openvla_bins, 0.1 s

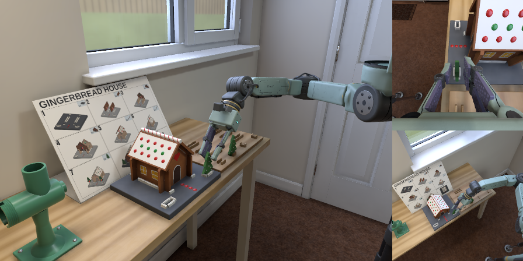R 43 69 853, -41 87 -26, -82 -23 53, 26. Base. Camera 475, 0 -92 -38

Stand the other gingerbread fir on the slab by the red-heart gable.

132 124 131 138 131 120 55 128 128 128
